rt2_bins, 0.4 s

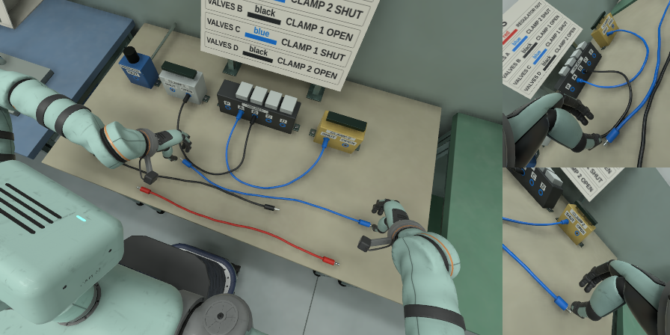R 441 -497 77, 0 0 -100, 100 -2 0, 25, tips 13 20 104, 20 58 105, 5 58 105. L 443 29 78, 0 0 -100, -93 36 0, 25, tips 13 -21 105, 20 -58 105, 5 -58 105. Base. Camera 240 -246 687, 35 12 -93, 33 -94 0

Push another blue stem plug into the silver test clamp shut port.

0 129 131 108 128 128 131 175 128 128 128 128 128 128 128 128 128 125 125 110 127 129 136 177 128 128 128 128 128 128 128 128 128 128 128 128
